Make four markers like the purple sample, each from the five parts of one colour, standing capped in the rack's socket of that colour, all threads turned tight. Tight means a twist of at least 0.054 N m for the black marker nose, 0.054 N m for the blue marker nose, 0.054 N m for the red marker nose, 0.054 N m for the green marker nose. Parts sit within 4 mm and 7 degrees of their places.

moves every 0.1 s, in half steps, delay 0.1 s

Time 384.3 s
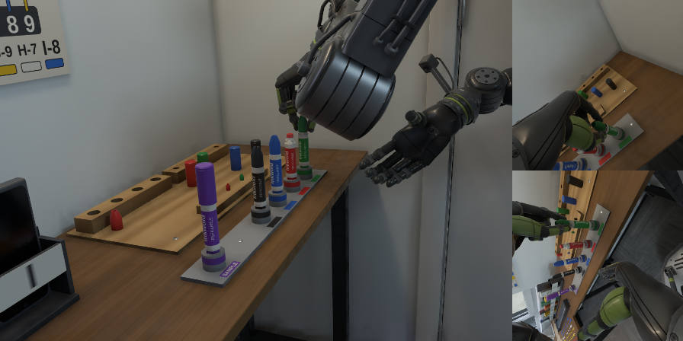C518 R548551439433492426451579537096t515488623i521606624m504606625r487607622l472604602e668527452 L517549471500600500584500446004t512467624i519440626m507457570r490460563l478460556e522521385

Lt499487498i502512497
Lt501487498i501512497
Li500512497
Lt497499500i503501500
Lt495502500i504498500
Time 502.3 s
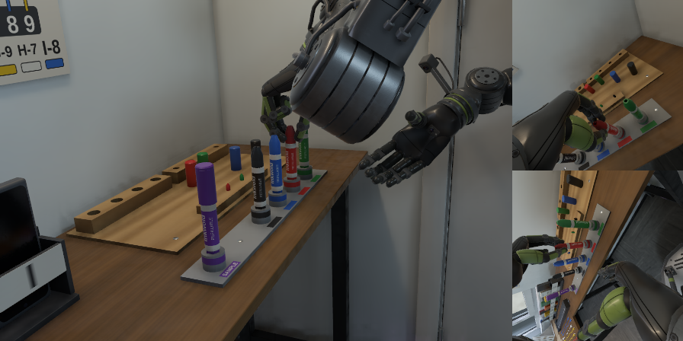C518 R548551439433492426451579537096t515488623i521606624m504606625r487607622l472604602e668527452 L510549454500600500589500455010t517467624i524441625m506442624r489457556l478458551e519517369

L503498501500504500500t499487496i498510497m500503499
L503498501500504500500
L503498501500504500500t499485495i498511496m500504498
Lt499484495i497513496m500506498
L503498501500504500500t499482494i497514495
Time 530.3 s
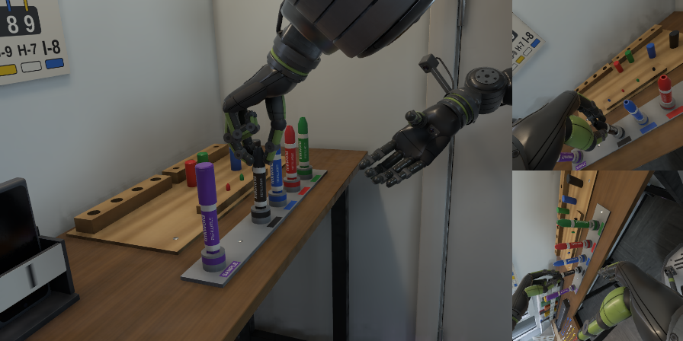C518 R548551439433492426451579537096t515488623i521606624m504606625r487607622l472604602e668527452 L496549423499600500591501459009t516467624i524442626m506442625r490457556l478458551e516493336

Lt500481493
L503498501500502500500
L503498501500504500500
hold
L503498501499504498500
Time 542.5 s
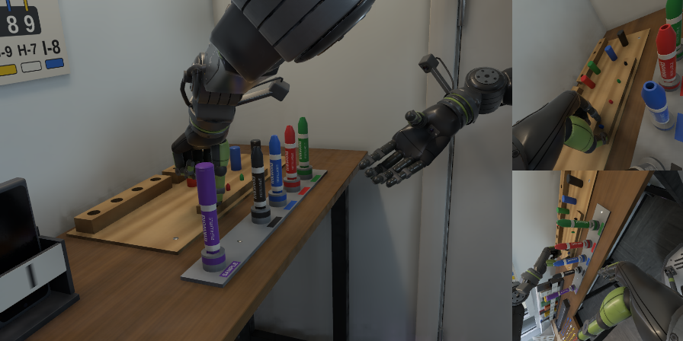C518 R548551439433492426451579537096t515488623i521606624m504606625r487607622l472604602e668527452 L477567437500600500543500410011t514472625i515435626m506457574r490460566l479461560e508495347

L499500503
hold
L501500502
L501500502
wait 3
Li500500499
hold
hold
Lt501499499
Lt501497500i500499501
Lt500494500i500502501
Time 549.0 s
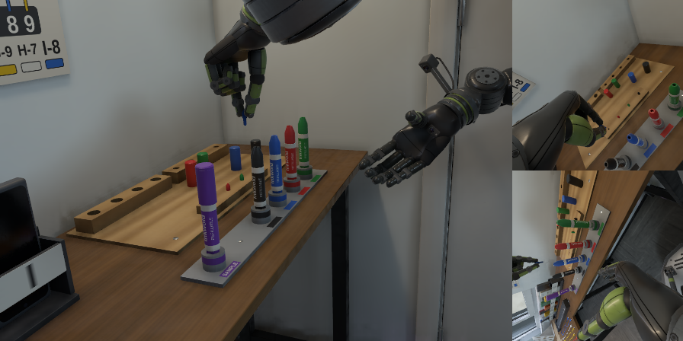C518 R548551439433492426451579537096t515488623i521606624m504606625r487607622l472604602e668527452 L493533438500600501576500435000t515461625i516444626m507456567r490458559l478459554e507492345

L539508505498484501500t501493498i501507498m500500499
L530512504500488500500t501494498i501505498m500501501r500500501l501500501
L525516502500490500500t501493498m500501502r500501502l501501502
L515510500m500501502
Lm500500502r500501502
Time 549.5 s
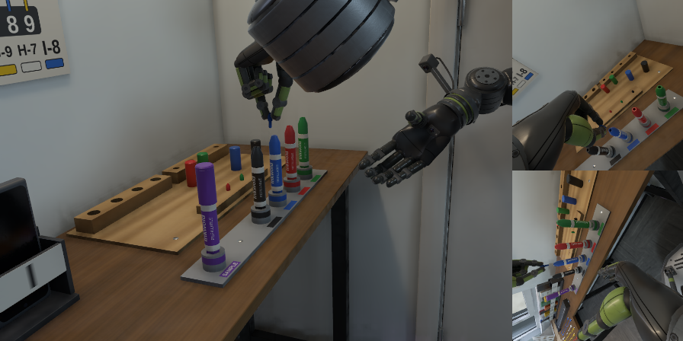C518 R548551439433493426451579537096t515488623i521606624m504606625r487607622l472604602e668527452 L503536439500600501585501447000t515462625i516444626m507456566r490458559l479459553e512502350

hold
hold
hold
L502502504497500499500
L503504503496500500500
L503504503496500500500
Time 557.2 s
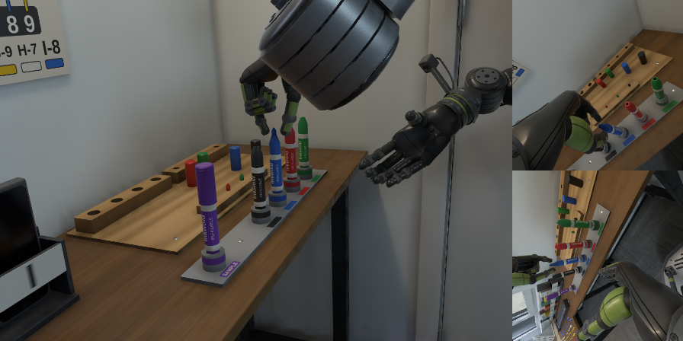C518 R548551439433492426451579537096t515488623i521606624m504606625r487607622l472604602e668527452 L503542439500600495585497447010t515471624i515435626m507456571r490458563l478460557e513505353

Lm500500502
Lm500500502r500501501
Lr500502502l501501502
L501492502m500500501
L501484502
L501476502
L501472502
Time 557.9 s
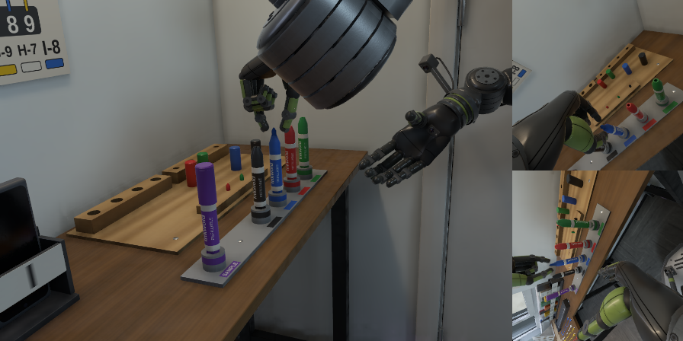C518 R548551439433492426451579537096t515488623i521606624m504606625r487607622l472604602e668527452 L503540439500600495585497447010t515471624i515435626m507456574r490460566l479461560e512505354

L493476505500504500500
L484482509500510500500
L474490516500512500500
L467498519500514500500e483480501
L459502522502516499500
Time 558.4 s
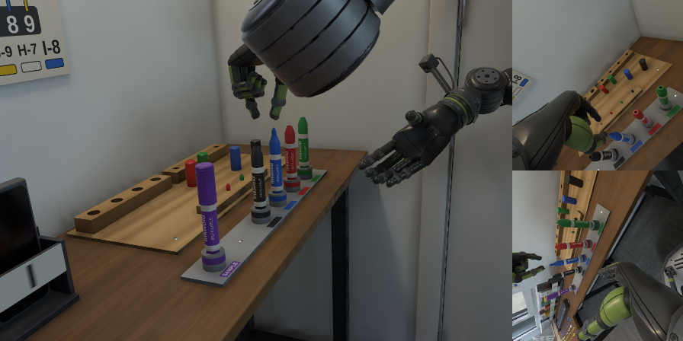C518 R548551439433492427451579537096t515488623i521606624m504606625r487607622l472604602e668527452 L498536442500600495580497440010t515471624i515435626m507456574r490460566l479461560e508501355

L454506524502518499500
L453514527502518499500
L456522524503518501500
L467534519503520501500
L476548515503520501500
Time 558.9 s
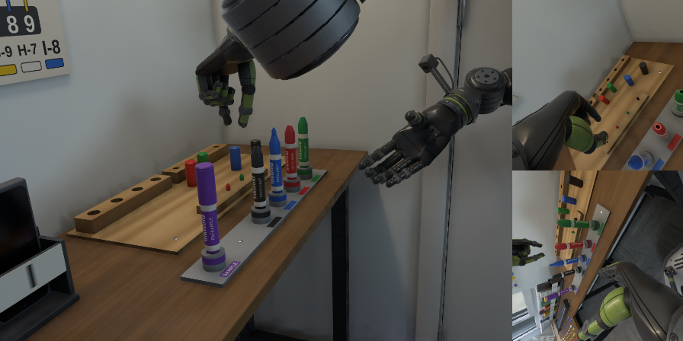C518 R548551439433492427451579537096t515488623i521606624m504606625r487607622l472604602e668527452 L485541448500600497568498426010t515471624i515435626m507456574r490460566l479461560e506499356

L485556511502520499500
L492558506502520499500
L494556502503518501500
L496552502503518501500
L496548502503516501500
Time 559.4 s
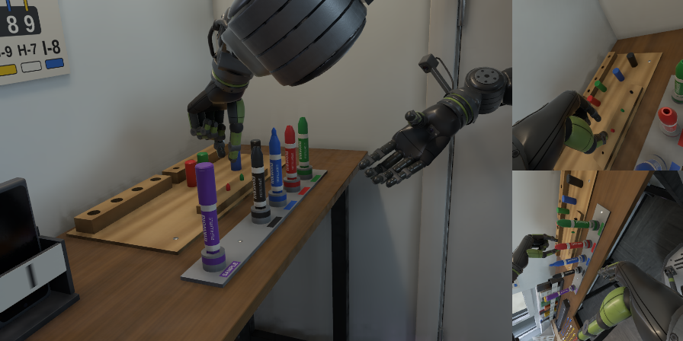C518 R548551439433492426451579537096t515488623i521606624m504606625r487607622l472604602e668527452 L482556450500600498554499416010t515471624i515435626m507456574r490460566l479461560e507500355

L499544503502514499500
L501538502502512499500
L502532499502510499500
L502518499501506502500
hold
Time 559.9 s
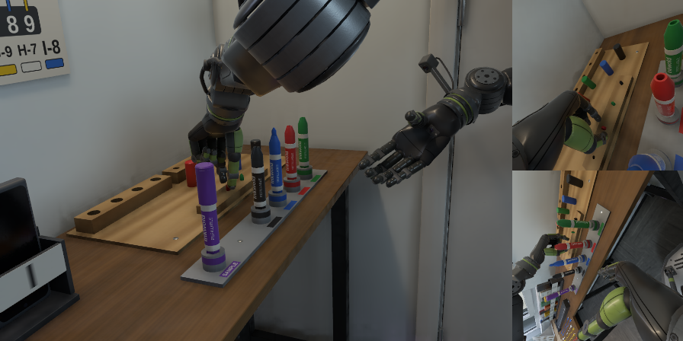C518 R548551439433492426451579537096t515488623i521606624m504606625r487607622l472604602e668527452 L482567450500600499544499410010t515471624i515435626m507456574r490460566l479461560e508502356

L503498501500500500500
hold
hold
hold
hold
L502498499
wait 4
L502500499
L502502499
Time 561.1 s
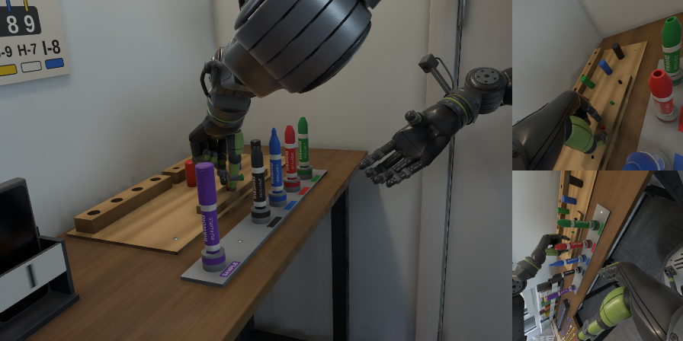C518 R548551439433492426451579537096t515488623i521606624m504606625r487607622l472604602e668527452 L482567450500600500544500410010t515471624i515435626m507456574r490460566l479461560e508502356

L500504500
hold
L503500501
L503500501
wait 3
Lt500495500i501506500
hold
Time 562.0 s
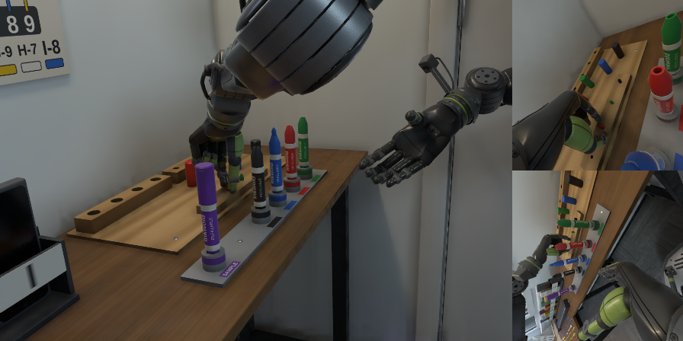C518 R548551439433492426451579537096t515488623i521606624m504606625r487607622l472604602e668527452 L482568450500600500544500410010t515471624i515436626m507456574r490460566l479461560e508502356

Li501507500
Lt500496500i501507500
Lt500496500i501507500
Lt500496500i501508499
Lt500496500
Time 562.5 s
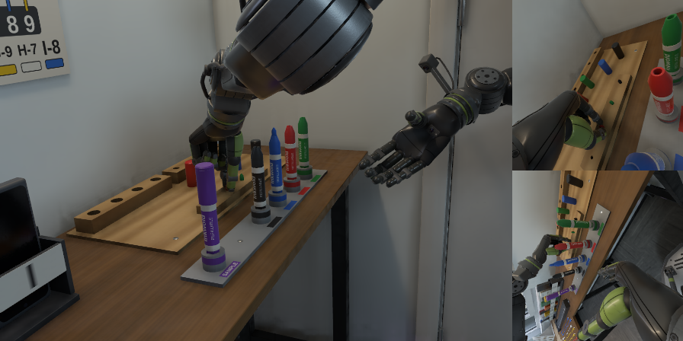C518 R548551439433492426451579537096t515488623i521606624m504606625r487607622l472604602e668527452 L482568450500600500544500410000t515464624i516444627m507456574r490460566l479461560e508502356

Lt500497499i501506498l500500499
Lt501492497i502510496m500500498r500499498l500500498
Lt501491497i502511496m500500497r500500497l500500497
Lt501490497m500500497r500500497
Lm500500497r500500497l501499497
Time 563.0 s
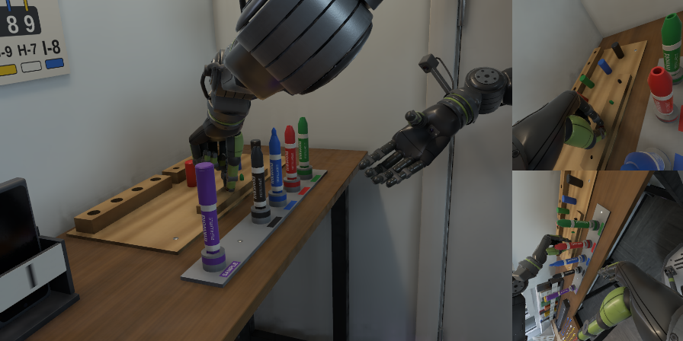C518 R548551439433492426451579537096t515488623i521606624m504606625r487607622l472604602e668527452 L482568450500600500544500410000t515463624i517446626m507456571r490460563l479461557e508502356

Lt501491497m500500497r500500497
Lm500500497r500500497l501499498
Lm500500497r500500497l500500498
hold
Lm500500497r500499497l500500498
hold
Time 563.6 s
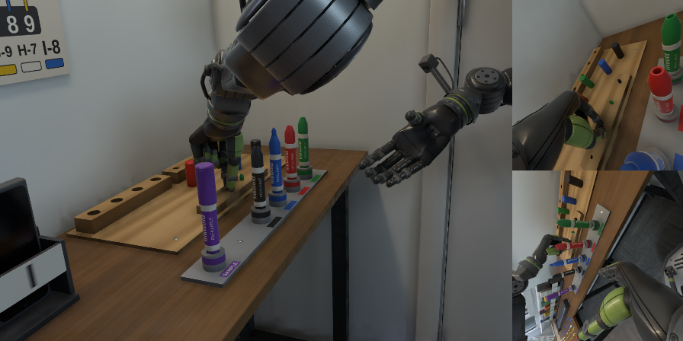C518 R548551439433492426451579537096t515488623i521606624m504606625r487607622l472604602e668527452 L482568450500600500544500410000t515463624i517446626m507456565r490459558l479460553e508502356

hold
Lm500499498r499499499l500499499
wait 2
R501496502 L502496499i501510497r500499499l500499499
L502492499
L501490502t501492498i501509498r500499499
L501486502t501495499i501506498m500500501r500500501l501501501
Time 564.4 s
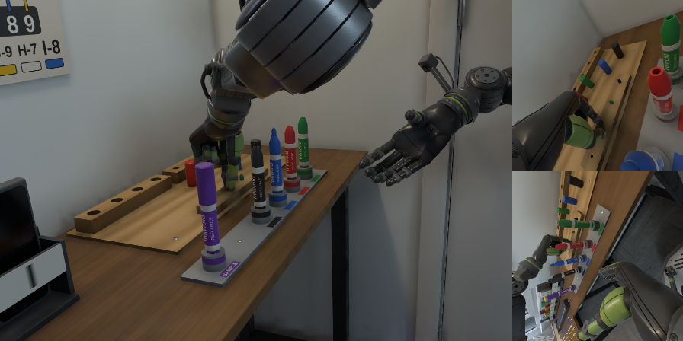C518 R548551439433493426451579537096t515488623i521606624m504606625r487607622l472604602e668527452 L482567450500600499544500410000t515463624i516446626m507455563r490458556l478458551e508502356

L501482502m500501503r500500502l501501502
L501480502i500504499m500501504r500501503l501502503
L501476502i500502499r500501503
L500474500
L500482500
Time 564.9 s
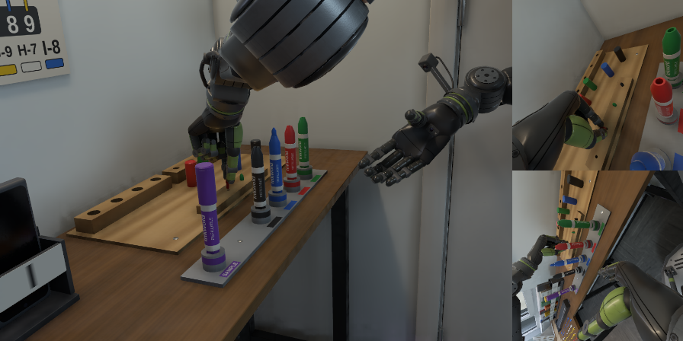C518 R548551439433492426451579537096t515488623i521606624m504606625r487607622l472604602e668527452 L482563450500600499544500410000t516465625i516448626m507456567r490459559l479460554e507500355

L503492501
L503496501
hold
L500496500
L500486500500496500500
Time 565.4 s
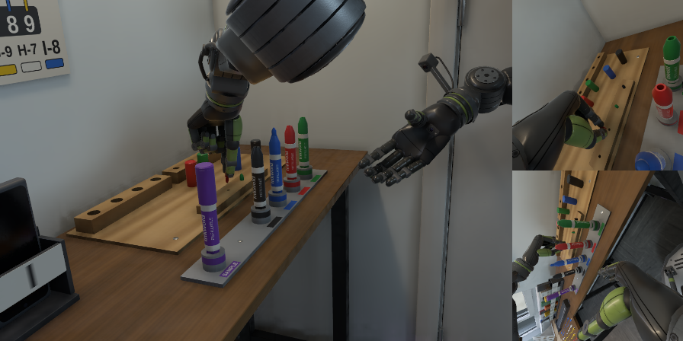C518 R548551439433492426451579537096t515488623i521606624m504606625r487607622l472604602e668527452 L482561450500600500544500410000t516465625i517449625m507456567r490459560l479460554e507500355

L501474502500492500500
L503466501500490500500
L503460501500488500500
L503456501500486500500
L503454503500486500500
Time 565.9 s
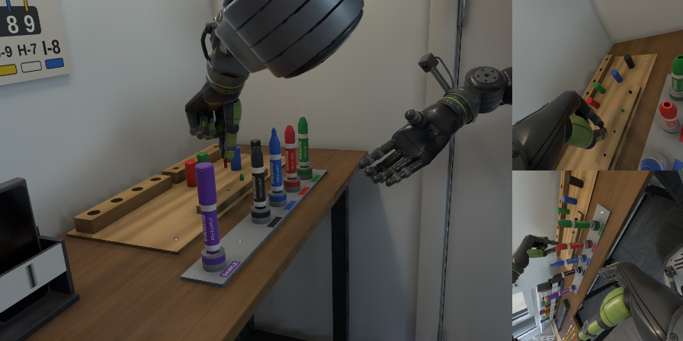C518 R548551439433492426451579537096t515488623i521606624m504606625r487607622l472604602e668527452 L482553450500600500552500414000t516465625i517449625m507456567r490459560l479460554e506498354

L511452504500484500500
L520452502500484500500
L529454502500484500500
L539458505500482500500
L544464507498482501500
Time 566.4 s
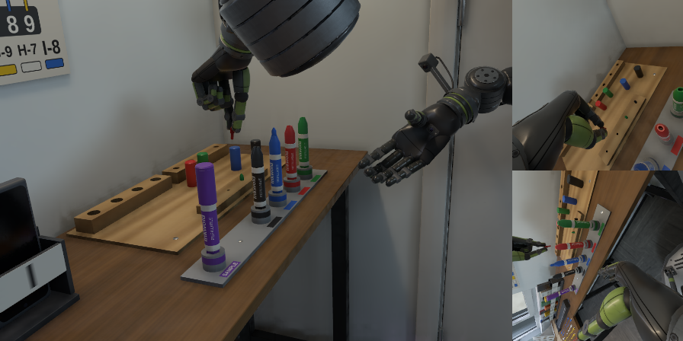C518 R548551439433492426451579537096t515488623i521606624m504606625r487607622l472604602e668527452 L488540451500600500566500425000t516465625i517449625m507456567r490459560l479460554e506499356

L546470511498482501500t501491497i501503499m500500501
L549478512500482500500t501490497
L550484509500484500500t501489497i501504499m500500499r500499499
L548490510500484500500t501490497l500499499
L545496509500484500500t501492498i500503499
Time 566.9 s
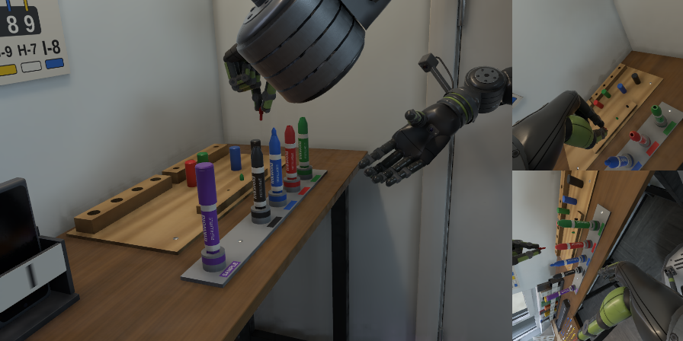C518 R548551439433492426451579537096t515488623i521606624m504606625r487607622l472604602e668527452 L500534453500600501577501436000t516464625i517447626m507456567r490458559l479460554e509507364

L543502510499486498500t500494498
L541508508497488499500m500500501r500500501l500500501
L532512508498490501500
L522516506500490500500i500503499l500501501
L512512503
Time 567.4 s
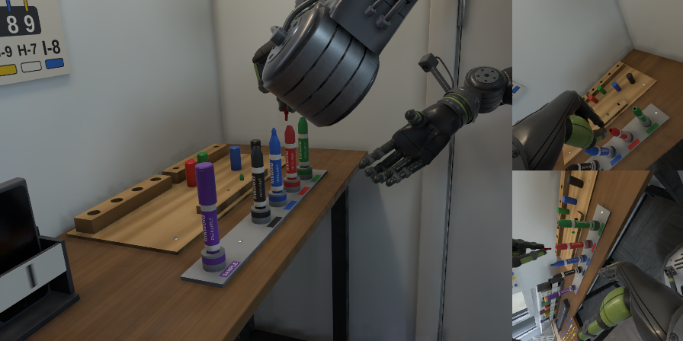C518 R548551439433492426451579537096t515488623i521606624m504606625r487607622l472604602e668527452 L510537455500600500584500446000t515465625i517448626m507456567r490458560l478459554e514514370

hold
hold
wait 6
L501500502497500499500
L502502504
L502500506496500500500
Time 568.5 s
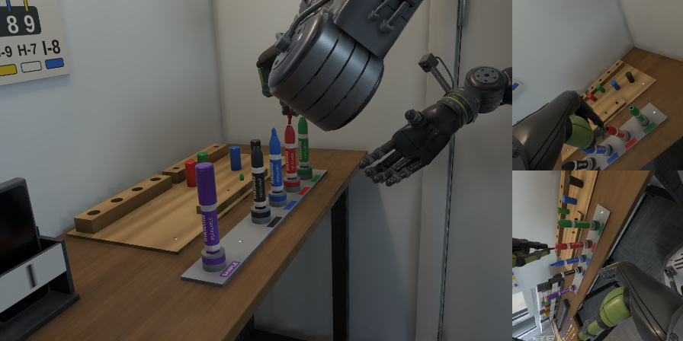C518 R548551439433492426451579537096t515488623i521606624m504606625r487607622l472604602e668527452 L510538455501600499584499446000t515465625i517448626m507456567r490458560l478460554e515514371

L502500504495500498500
L500500504495500498500
L500500504497500497500
hold
hold
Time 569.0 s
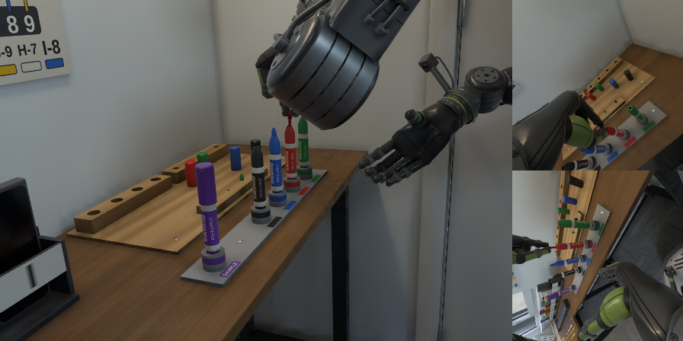C518 R548551439433492426451579537096t515488623i521606624m504606625r487607622l472604602e668527452 L510538456502600496584496446000t515465625i517448626m507456567r490458560l478460554e514514374

hold
hold
L500498500
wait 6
L501500502
L501502502
L503502501
L503502501
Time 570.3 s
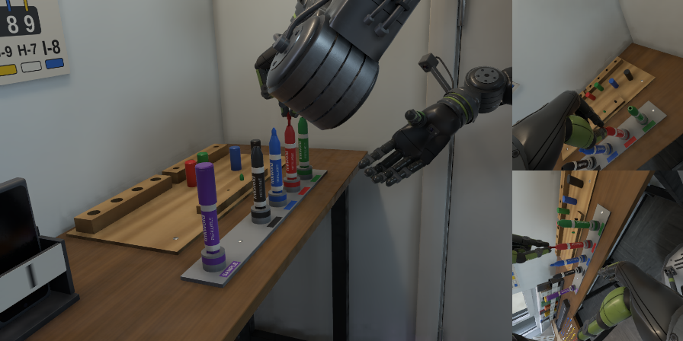C518 R548551439433492426451579537096t515488623i521606624m504606625r487607622l472604602e668527452 L510539456503600496584495446000t515465625i516448626m507456567r490458560l478460554e514514374

L502502499
L502502499
L503502501
L503502501
L502502499
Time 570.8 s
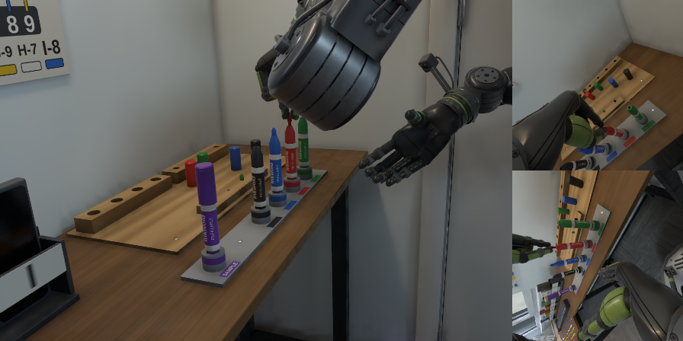C518 R548551439433492426451579537096t515488623i521606624m504606625r487607622l472604602e668527452 L510540456503600496584495446000t515464625i516448626m507456567r490458560l478460554e515515374

L502502499e496496500
L501502502
L501502502
L503502501
L503502501
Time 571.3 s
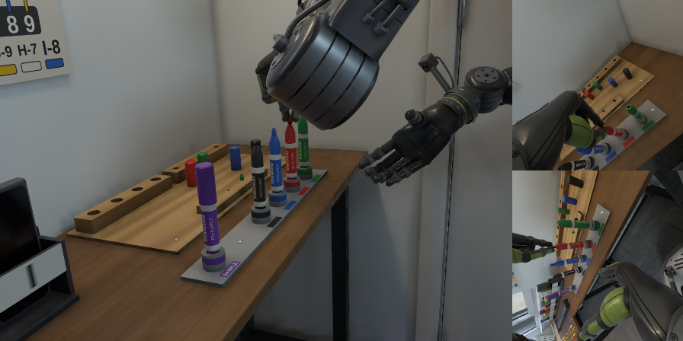C518 R548551439433492426451579537096t515488623i521606624m504606625r487607622l472604602e668527452 L510541456503600495584495446000t515464625i516448626m507456567r490458560l478460554e514514373

L501502502
L500502500
L502504499
hold
hold
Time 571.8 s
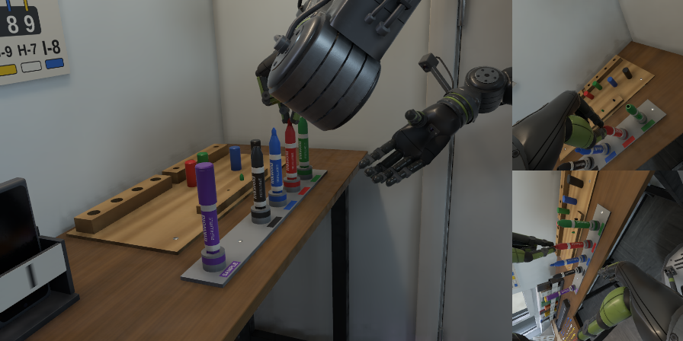C518 R548551439433492426451579537096t515488623i521606624m504606625r487607622l472604602e668527452 L510542456503600496584495446000t515464625i516448626m507456567r490458560l478460554e514514373

L501498502t502491497i501504498
Lr500500499
Lm500500499l501499499
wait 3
L502498499t500493498i500502499
L502496499m500500501
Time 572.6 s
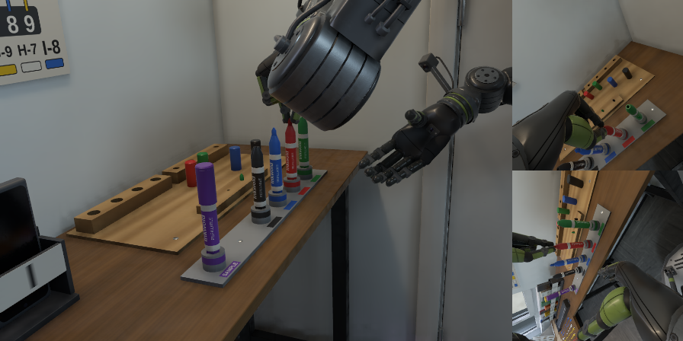C518 R548551439433492426451579537096t515488623i521606624m504606625r487607622l472604602e668527452 L510541456503600496584495446000t516464624i517449625m507456566r490458559l479459554e514514373

Lr500500501l500501501
L501496502
L501494502
hold
hold
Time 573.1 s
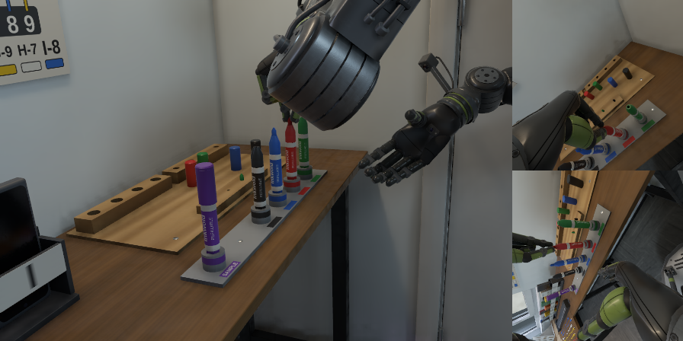C518 R548551439433492426451579537096t515488623i521606624m504606625r487607622l472604602e668527452 L510541456503600496584495446000t515464624i517449625m507456567r490458560l479460554e514514373

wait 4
L500500500
L500502500
hold
L503502501
hold
hold
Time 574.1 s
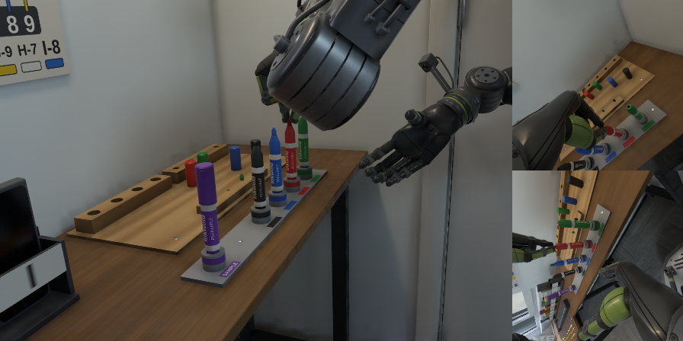C518 R548551439433492426451579537096t515488623i521606624m504606625r487607622l472604602e668527452 L510541456503600496584495446000t515464624i517449625m507456567r490458560l479460554e514514373

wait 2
Lt500497499i500501500
Lt500499500i500499500
Lt500502500i500498501
Lt500504500i499496501
Lt500510499i498486500m500500502r500501502l500500501
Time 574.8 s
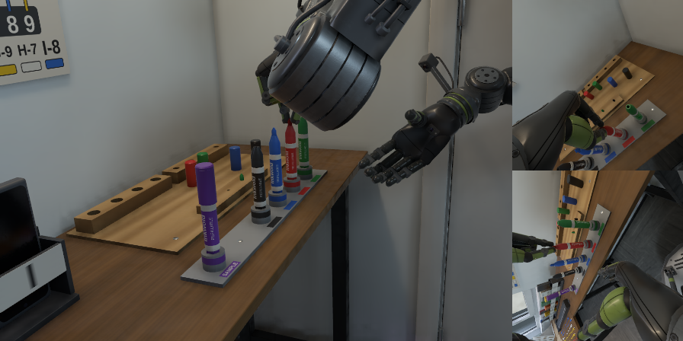C518 R548551439433492426451579537096t515488623i521606624m504606625r487607622l472604602e668527452 L510541456503600496584495446000t515467625i517448626m507456567r490458560l479460554e514514373

Lt500512499i497480500m500500504r500500502l500500502
Lt500505500i499490499m500500505r500500503l500500503
Lt500497500i500498499m500500502r500500502l500500502
Lm499500502r500500502l500500502
Lt500496500m499500502r500500502
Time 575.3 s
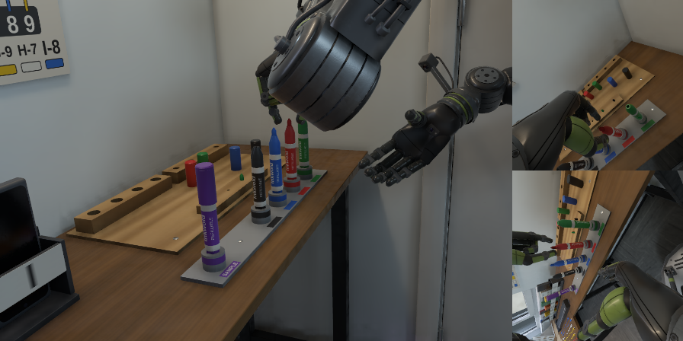C518 R548551439433492426451579537096t515488623i521606624m504606625r487607622l472604602e668527452 L510542456503600496584495446015t515475624i515433626m507456572r490459563l478460557e515514373

Ll500500501
Li500501500r500501502l501501501
Lm500500501
L501494502
L501488502
L502480499
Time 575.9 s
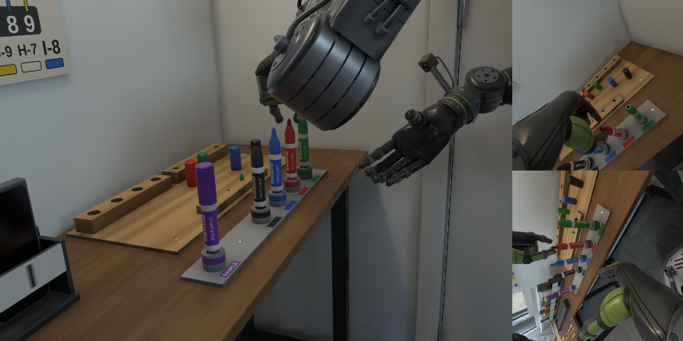C518 R548551439433492426451579537096t515488623i521606624m504606625r487607622l472604602e668527452 L510541456503600496584495446010t515471624i515435625m506457574r490460566l479461559e514514373

L502474499
L494474502498502501500
L487480506500506500500
L475488509500510500500
L465496509501514502500
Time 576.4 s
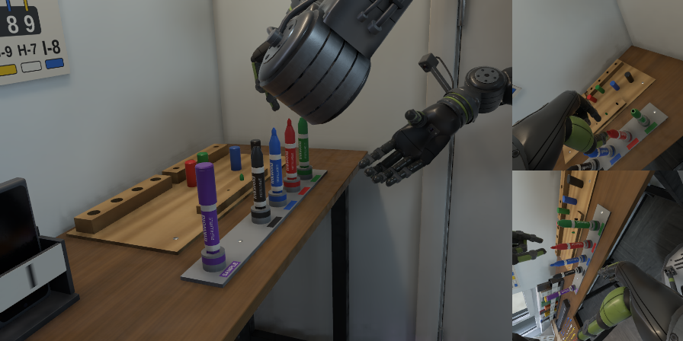C518 R548551439433492426451579537096t515488623i521606624m504606625r487607622l472604602e668527452 L508536457503600495583495444010t515471624i515435625m506457574r490460566l479461559e512513375

L456502510503516501500
L454506514503516501500
L453512516503516501500
L454520515503518501500
L462532512503520501500
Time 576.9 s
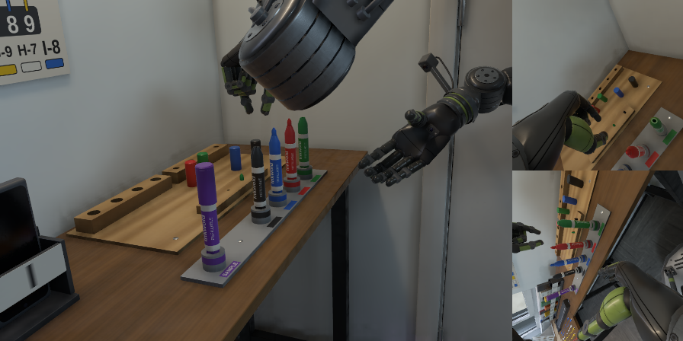C518 R548551439433493426451579537096t515488623i521606624m504606625r487607622l472604602e668527452 L495538461501600496573497432010t515471624i515435625m506457574r490460566l479461559e508508372

L473544507503520501500
L485552505503520501500
L490554502503520501500
L494554502503518501500
L495552504503518501500
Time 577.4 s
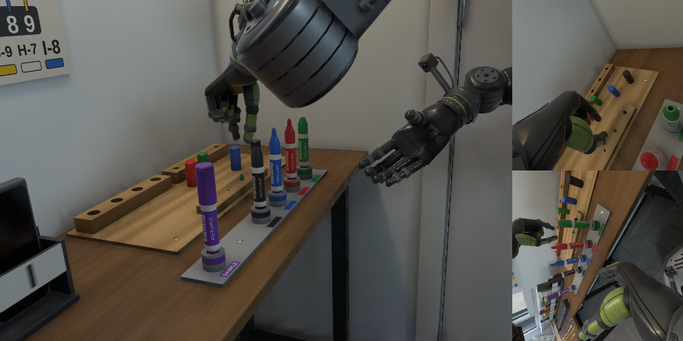C518 R548551439433493426451579537096t515488623i521606624m504606625r487607622l472604602e668527452 L489553462500600498557498418010t515471624i515435625m506457574r490460566l479461559e508507367

L497548503503518501500
L501544502503516501500
L503540501503512501500
L502534499503510501500
L502524499500508500500
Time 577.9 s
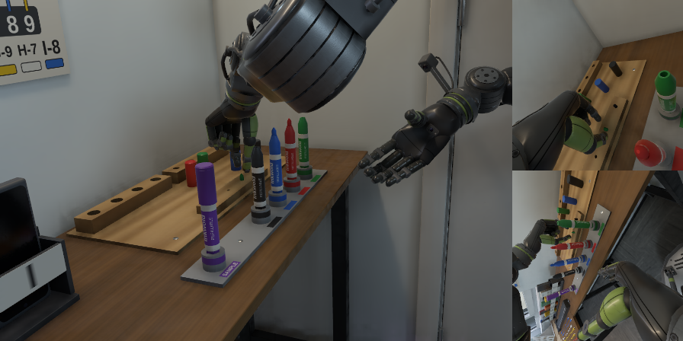C518 R548551439433493426451579537096t515488623i521606624m504606625r487607622l472604602e668527452 L488564463500600500546500411010t515471624i515435625m506457574r490460566l479461559e509508366

hold
hold
L503496501
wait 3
L500500500
L500504500
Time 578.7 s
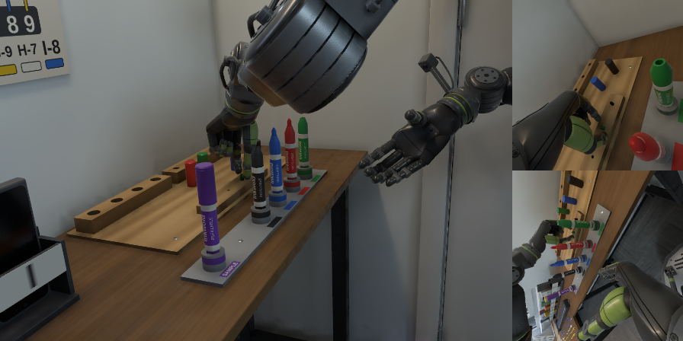C518 R548551439433492426451579537096t515488623i521606624m504606625r487607622l472604602e668527452 L488566463500600500544500410010t515471624i515435625m506457574r490460566l479461559e510508366

L502506499
L502504499
L501502502
hold
hold
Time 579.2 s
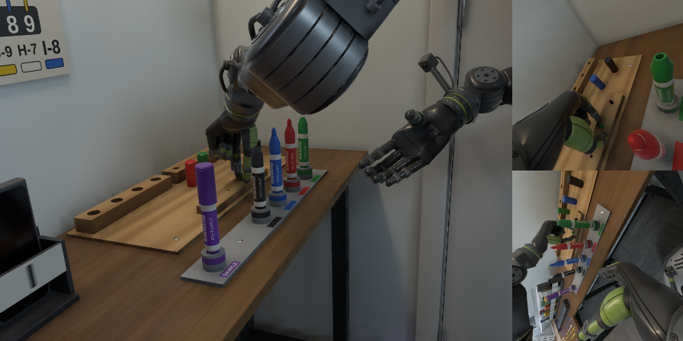C518 R548551439433493426451579537096t515488623i521606624m504606625r487607622l472604602e668527452 L488568463500600500544500410010t515471624i515435625m506457574r490460566l479461559e510509366

L502500499
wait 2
Lt500496500i500504500
hold
Lt500496500i500505500
Lt500496500i501505500
Lt500496500i501506500
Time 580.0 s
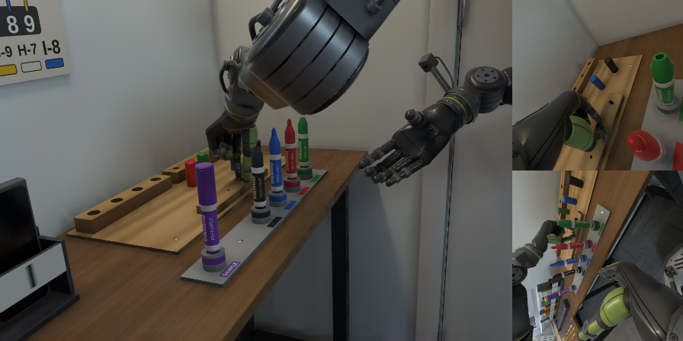C518 R548551439433492426451579537096t515488623i521606624m504606625r487607622l472604602e668527452 L488568463500600500544500410005t515467624i515439626m506456574r490460566l479461559e510509366

Lt500496500i501506500
Lt500496500i501507500
Lt500496500i501507499
Lt500499500i501505499
Lt501495498i501507497m500500499r500500499
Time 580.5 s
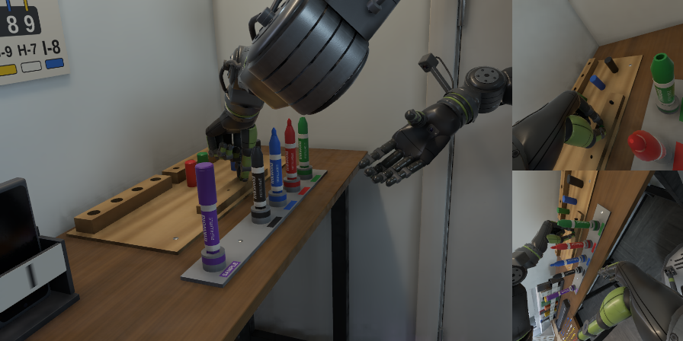C518 R548551439433492426451579537096t515488623i521606624m504606625r487607622l472604602e668527452 L488568463500600500544500410000t515463625i516444627m506456574r490460566l479461559e510509366

Lt501491496i501510496m500500497r500500497l500500497
hold
Lt500490497m500500497r500500497
Lm500500497r500500497l501499498
Lt501491498m500500497l501499498
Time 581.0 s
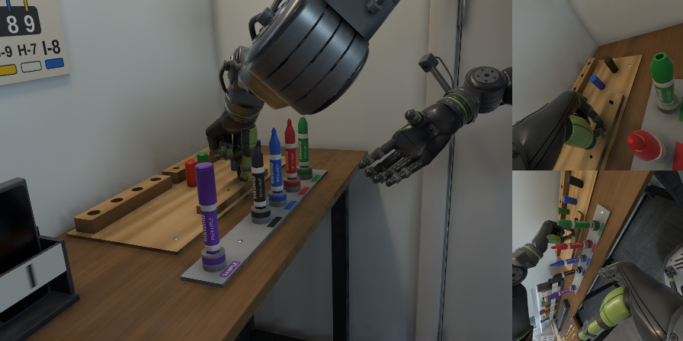C518 R548551439433492426451579537096t515488623i521606624m504606625r487607622l472604602e668527452 L488568463500600500544500410000t515463624i516446626m506456570r490460562l479461556e510509366

Lm500500497r500500497l500499498
hold
Lm500500497r500500497l500500498
hold
Lm500500497r500499498l500499498
hold
Lm500499498r499499499
hold
